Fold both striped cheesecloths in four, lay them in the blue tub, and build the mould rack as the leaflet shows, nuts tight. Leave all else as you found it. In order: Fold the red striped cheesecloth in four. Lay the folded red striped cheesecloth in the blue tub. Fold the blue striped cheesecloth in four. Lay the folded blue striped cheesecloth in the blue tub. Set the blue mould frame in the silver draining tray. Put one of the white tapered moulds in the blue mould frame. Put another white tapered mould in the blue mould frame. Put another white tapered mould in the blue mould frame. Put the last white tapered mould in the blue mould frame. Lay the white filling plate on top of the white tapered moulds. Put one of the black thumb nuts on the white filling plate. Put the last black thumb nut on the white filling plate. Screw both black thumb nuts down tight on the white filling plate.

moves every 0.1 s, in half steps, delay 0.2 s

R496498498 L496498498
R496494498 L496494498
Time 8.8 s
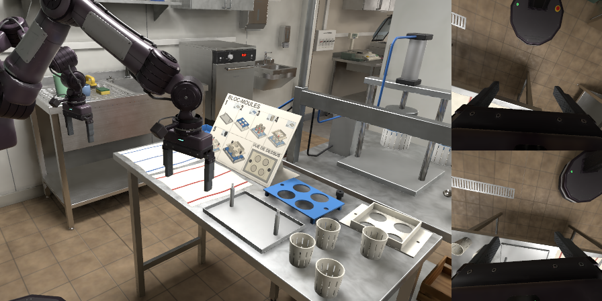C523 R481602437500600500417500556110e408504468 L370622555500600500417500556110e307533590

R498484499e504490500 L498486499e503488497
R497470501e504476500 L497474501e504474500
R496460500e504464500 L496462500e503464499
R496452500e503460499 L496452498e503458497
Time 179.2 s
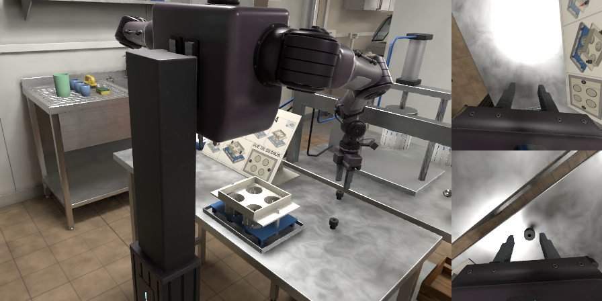C523 R612648528500600500517500402051e590540466 L489625555500600500593500538045e421526560

R492508488
R489520485
R492528488
R497528492
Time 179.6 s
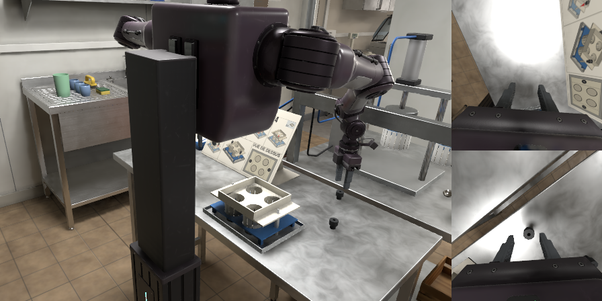C523 R611648527501600500517500402051e591540465 L488625554500600500593500538045e420526560

R496524494
R497518497 L499498497
R498510495
R500502496
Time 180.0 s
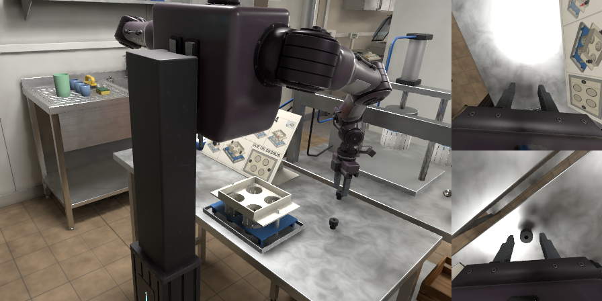C523 R610654526500600500517500402051e589544465 L488625555500600500593500538045e420526560

hold
R500498496500500500460
R500498496500500500460
R497498497502500501460
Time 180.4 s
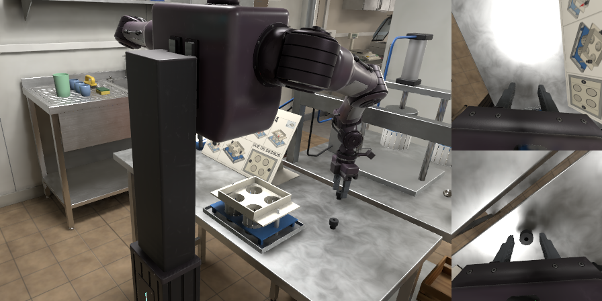C523 R610656526500600500517500402051e588545466 L488625555500600500593500538045e420526560

R497498497502500501460
R500496496500500500467
hold
hold
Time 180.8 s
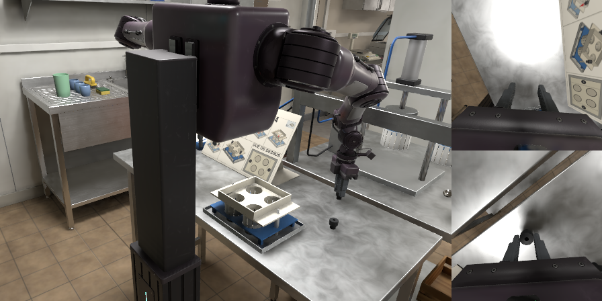C523 R610656526500600501517501402027e589545466 L488625555500600500593500538045e420526560

hold
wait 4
R499498493
hold
hold
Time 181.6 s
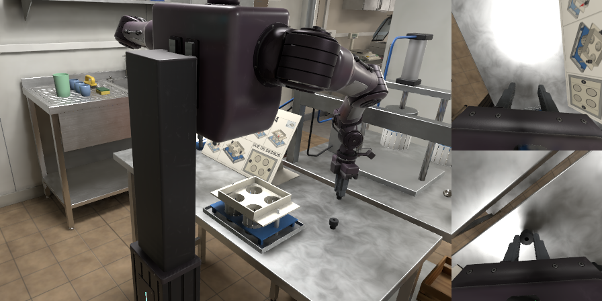C523 R610656526500600500517500402026e588545466 L488625555500600500593500538045e420526560

hold
R497476497 L499498497500490500500
R494454498500498500500 L499498497500480500500
R489436495500490500500 L499498497500472500500
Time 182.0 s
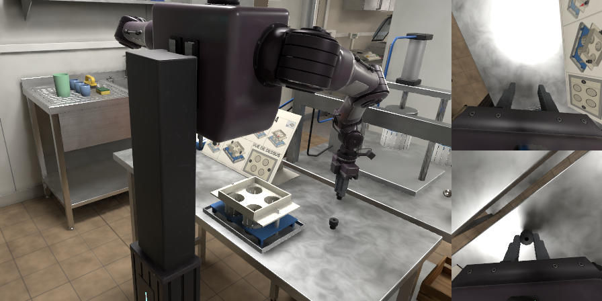C523 R610655526500600500517500402026e589545466 L488625555500600500592500538045e420526560

R478430495500482500500 L500498496500466500500
R470428494500474500500 L500498496500464500500
R462434493499466502500 L499500497500464500500
R454442490499464502500 L499500497500464500500
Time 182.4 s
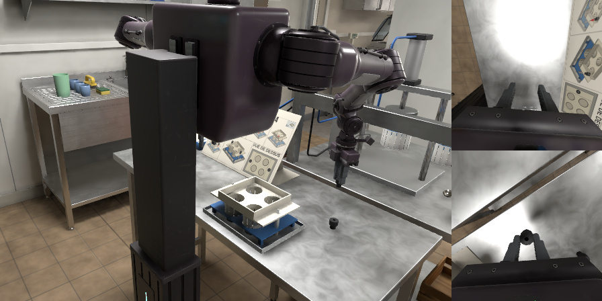C523 R607642526501600501527501404026e595535462 L488625555500600500581500559045e420526560

R448448489499466502500 L499498497502464501500
R437456489498468499500 L501498498502466501500
R423466488500472500500e493468506 L502498496500466500500
R408478486500474500500 L499498497500464500500
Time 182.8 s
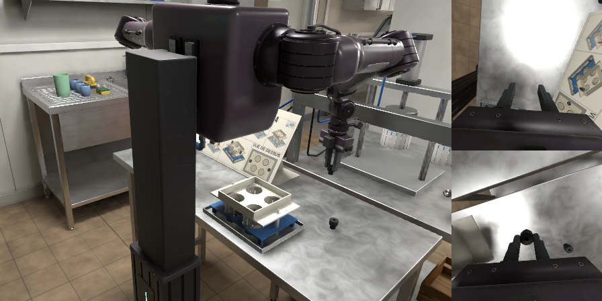C523 R596629525500600500551500414026e598524459 L488625555500600500562500578045e421526560

R400488485500476500500 L497498497500464500500
R398494484499476502500 L499498497500464500500
R399494482499476502500 L500498496500464500500
R399494482500476500500 L500498496500466500500
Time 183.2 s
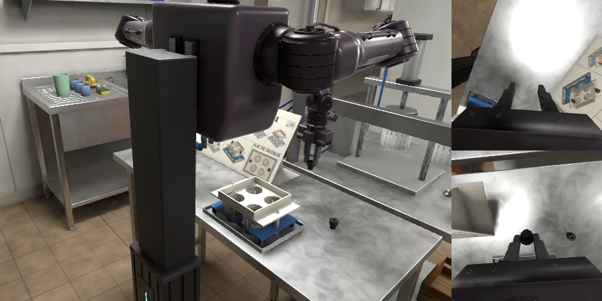C523 R576625522500600500567500426026e597519460 L488625555500600500538500592045e421526561

R400494485500476500500 L502498496500466500500
R398494484500476500500e466498536 L501498498500464500500
R398494484500476500500e461496538 L499498497500464500500
R400494485499478502500e459500537 L499498497501464498500
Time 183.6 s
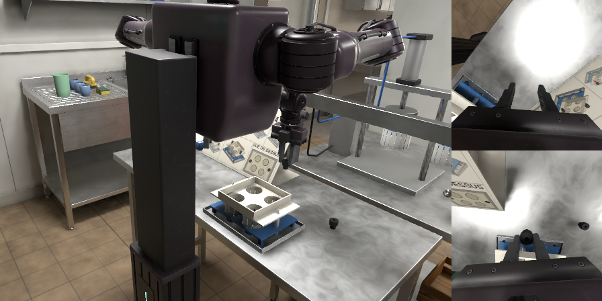C523 R554624519500600500580500440026e592519466 L488625555500600500512500599045e421526561

R405494484499478502500 L499498497501466498500
R419498486500482500500 L501498498500466500500
R437500489500488500500 L502498496499466502500
R454502492 L502498496500472500500
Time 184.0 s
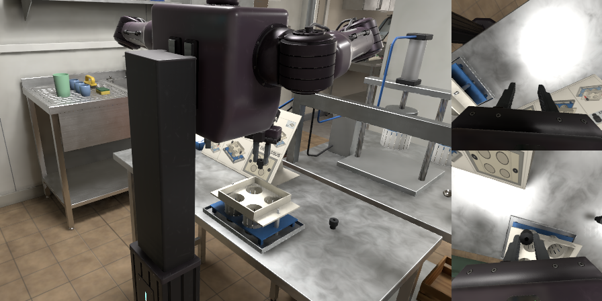C523 R532623516500600500589500455026e583518474 L488625555501600500485500599045e420527560

R466504494502498501500 L501498498502480501500
R480504496 L499498497502488501500
L500498496500496500500
R500498496
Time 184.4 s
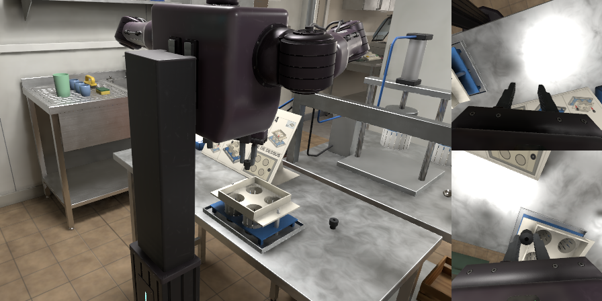C523 R522624515500600500591500458026e577520478 L488625555500600500466499594045e421527561

hold
B499500500
B491500500
B477499499
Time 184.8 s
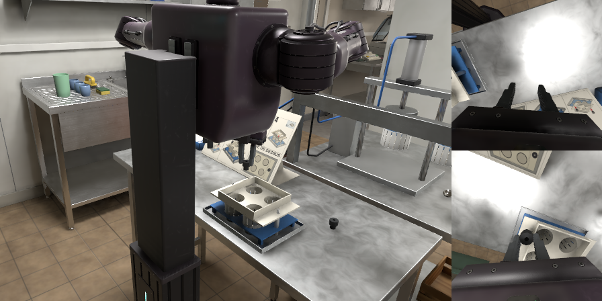C523 R522624515500600500591500458026e577521478 L488625555500600500465500594045e421527561

L494498493 B466498498
B465498499
B476499500
hold
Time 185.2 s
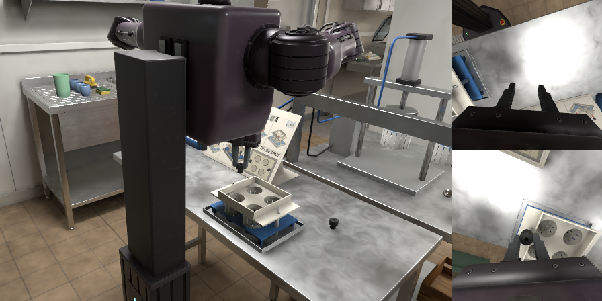C523 R515624508500600500591500458026e571520472 L481625548500600500466500594045e414527555

hold
hold
hold
hold
